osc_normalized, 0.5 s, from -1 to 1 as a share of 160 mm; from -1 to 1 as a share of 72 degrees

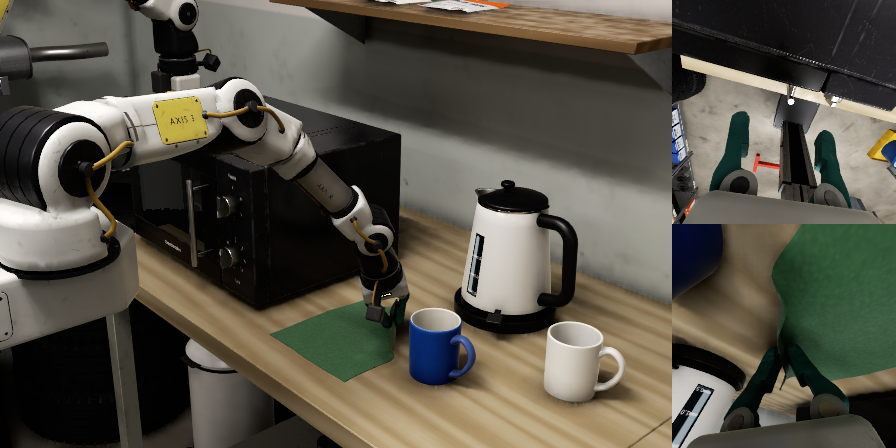R 626 -122 898, 34 9 -94, -77 60 -22, 3. L 467 255 1184, 0 0 -100, 0 -100 0, 72. Camera -245 -1017 1552, 60 71 -36, 77 -64 0

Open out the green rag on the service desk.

[0.000, 0.000, 0.000, 0.000, 0.000, 0.000, 1.00, 0.000, 0.000, 0.000, 0.000, 0.000, 0.000, -1.00]
